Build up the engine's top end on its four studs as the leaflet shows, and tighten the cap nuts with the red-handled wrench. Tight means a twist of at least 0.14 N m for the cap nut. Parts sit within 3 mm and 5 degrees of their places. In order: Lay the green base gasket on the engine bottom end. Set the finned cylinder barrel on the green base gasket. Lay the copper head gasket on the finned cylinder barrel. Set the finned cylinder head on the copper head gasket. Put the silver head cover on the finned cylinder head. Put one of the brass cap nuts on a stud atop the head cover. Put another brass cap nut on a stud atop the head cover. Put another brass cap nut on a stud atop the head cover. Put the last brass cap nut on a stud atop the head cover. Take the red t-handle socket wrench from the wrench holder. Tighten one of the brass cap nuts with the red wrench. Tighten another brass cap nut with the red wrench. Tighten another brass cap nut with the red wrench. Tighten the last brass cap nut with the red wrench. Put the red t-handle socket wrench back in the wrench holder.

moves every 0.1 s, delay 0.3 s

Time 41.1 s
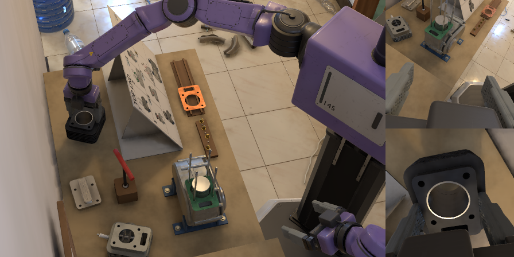C553 R434871534498600501402498521074e506776554 L576810417448560561576500565094e689764379

R505450499499494501500
R507447498499493501500
R508448495499491500500
R508452489499488500500
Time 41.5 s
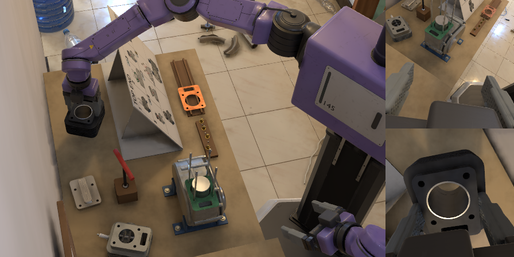C553 R434860535498600502401498516074e508772560 L576810417448560561576500565094e689764379

R508457481499484500500
R509462474499482500500 L502500499
R511465470500480501500
R512467468500478501500
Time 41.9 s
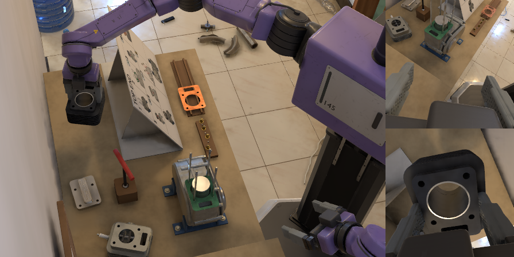C553 R436845532498600501400498503074e511770566 L576810417448560561576500565094e689764379

R514468467499477501500
R514469466499477500500
R514469466499477500500
R514469465500477500500
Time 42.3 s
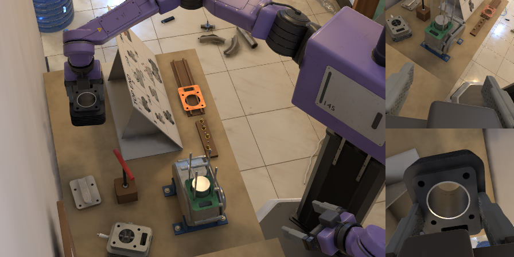C553 R440835522497600501402498478074e511769566 L576810417448560561576500565094e689764379

R515468466500478500500
R516469466500478500500
R516470469499478500500
R516473472499477500500
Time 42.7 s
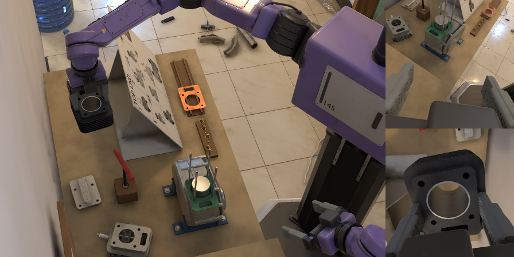C553 R444826511498600500412498453074e510767564 L576810417448560561576500565094e689764379

R516476475500478501500
R517479478500478501500
R519482480500478500500
R520483482499477500500
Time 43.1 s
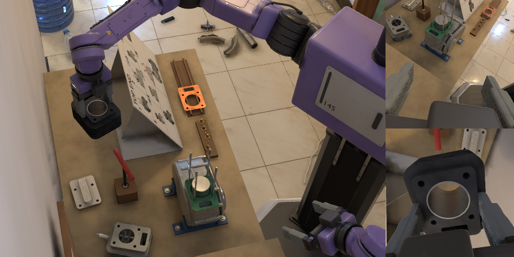C553 R449818500498600499427498431074e509764561 L576810417448560561576500565094e689764379

R520483482500478500500e499500498
R520483483500478500500
R520483482500478500500
R520483482499478500500
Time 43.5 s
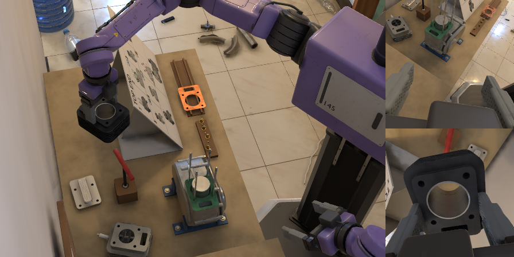C553 R455814494498600499448498415074e509763560 L576810417448560561576500565094e689764379

R520483482500477500500
R521482483500478500500
R521481483500478500500
R522481483500478500500
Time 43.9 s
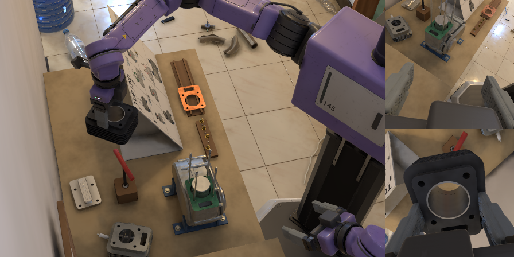C553 R462810488499600498472498404074e508762559 L576810417448560561576500565094e689764379

R520481483500478500500
R519482484500478500500
R519482484500478500500
R518482484500479500500
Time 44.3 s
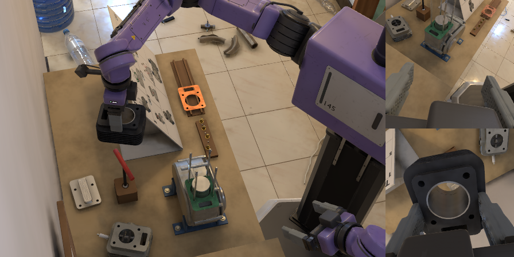C553 R469805482499600498498498400074e508760557 L576810417448560561576500565094e689764379

R515484487499484500500
R511488491499489500500
R506492496500494500500
R503494498500497500500
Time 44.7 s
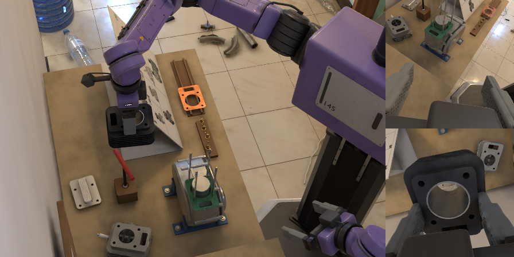C553 R475800477500600498522498403074e507757555 L576810417448560561576500565094e689764379

R502495500
hold
hold
hold
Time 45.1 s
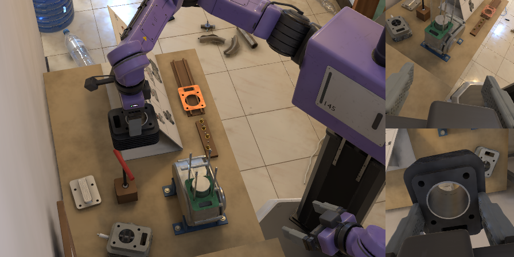C553 R476800476500600498528498404074e507756554 L576810417448560561576500565094e689764379

hold
hold
R503495500
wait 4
R504496499500498500500
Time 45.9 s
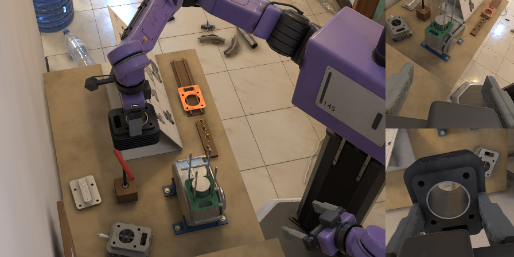C553 R476799476500600498528498404074e507756554 L576810417448560561576500565094e689764379

R506496498500496500500
R511496496500492500500
R515494494500488500500
R518492492500483500500
R520491491500481500500
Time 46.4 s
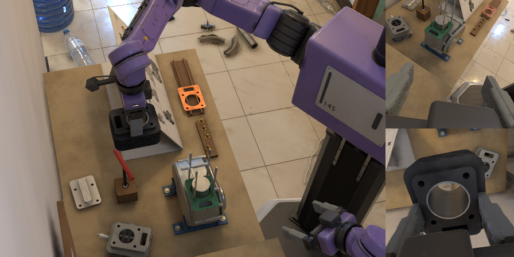C553 R477800475500600498530498405074e507756554 L576810417448560561576500565094e689764379

R522491490500479500500
R523492490500479500500
R524492489500479500500
R524491489500479500500
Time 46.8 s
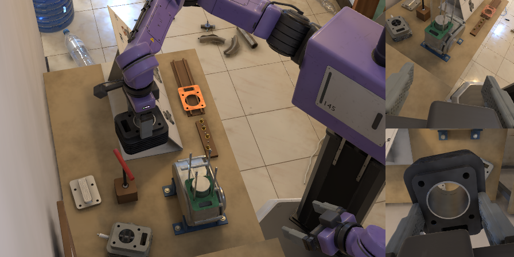C553 R483798473501600498548498412074e507755553 L576810417448560561576500565094e689764379

R523491489500479500500
R524491490500479500500
R524492490500479500500
R524492491500479500500
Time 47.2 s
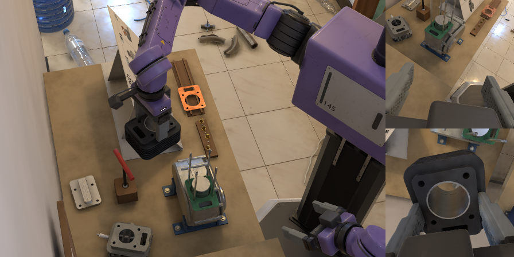C553 R491797469501600498568498427074e507753552 L576810417448560561576500565094e689764379

R524492490500479500500
R524493490500479500500
R524494491500479500500
R525495492500479500500
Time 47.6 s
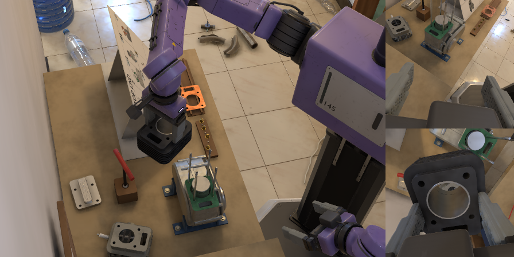C553 R499796466502600498584498446074e507751550 L576810417448560561576500565094e689764379

R525496495500479500500
R525497497500479500500
R525498498500479500500
R524499498500479500500
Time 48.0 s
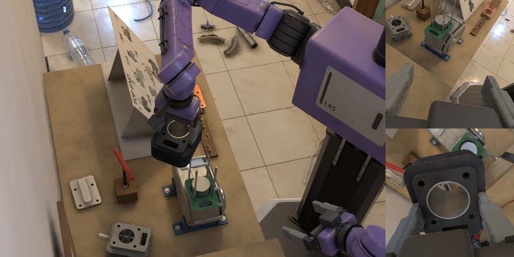C553 R507795463502600498595498469074e507750547 L576810417448560561576500565094e689764379

R524501499500479500500
R524503499501479500500
R523506499500480500500
R521509499500482500500
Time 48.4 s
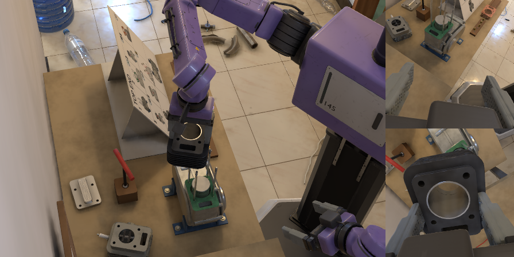C553 R515796462502600499600497493074e507749547 L576810417448560561576500565094e689764379

R516513500500485500500
R511514500500488500500
R505512500500491500500
R503508500
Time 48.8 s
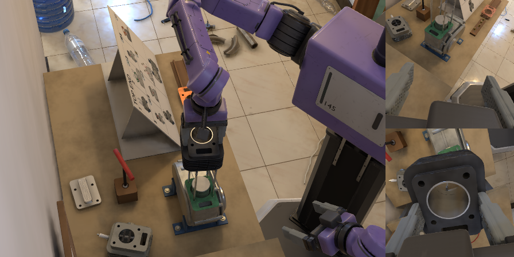C553 R522800462503600499599498517074e506749545 L576810417448560561576500565094e689764379

R501502500500497500500
hold
hold
hold
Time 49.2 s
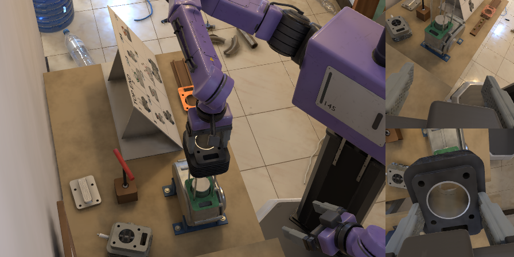C553 R524805462503600499596497526074e506750545 L576810417448560561576500565094e689764379

R501497501
R501499501
R502503501500500501500
R503505501
R502505501
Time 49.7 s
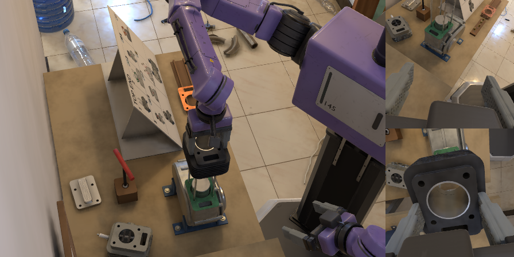C553 R524805462503600499596497527074e506751545 L576810417448560561576500565094e689764379

R501502501
hold
R501497500
hold
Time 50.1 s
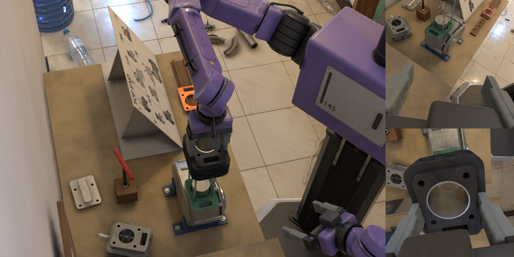C553 R524808463502600499596498527074e505751545 L576810417448560561576500565094e689764379

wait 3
R501497500
R501498500
R501499500
R501499500
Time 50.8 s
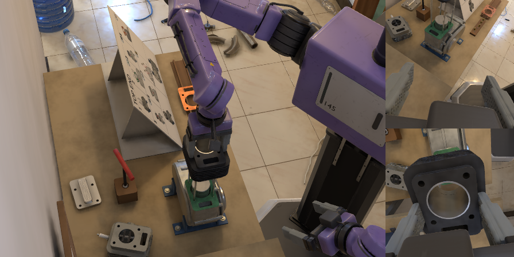C553 R524809462502600499596498527074e505751545 L576810417448560561576500565094e689764379

R502500500
R502501501
R501502501
R500503501
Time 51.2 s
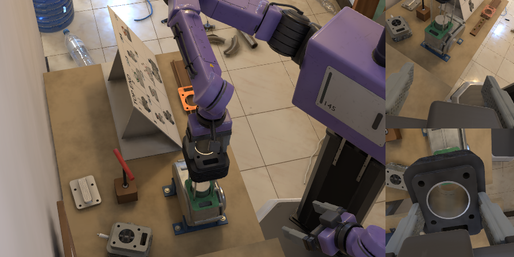C553 R524810462502600499596498527074e505752545 L576810417448560561576500565094e689764379

R500503500
hold
R501498500
hold
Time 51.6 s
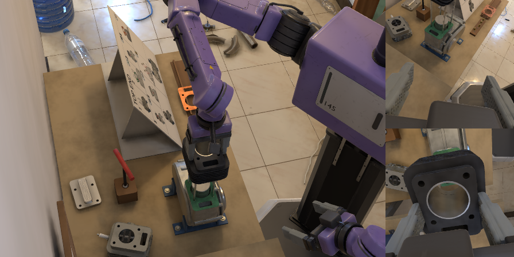C553 R524812462502600499596498527074e505752545 L576810417448560561576500565094e689764379

hold
R501498500
R500500500
R500505501
R501509501
R502512501
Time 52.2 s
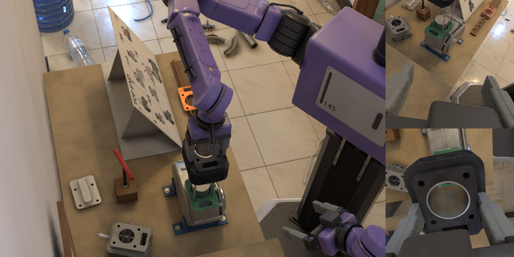C553 R524813462502600499596498527074e505753545 L576810417448560561576500565094e689764379

R502513501
R502513500
R502513500
R502513500
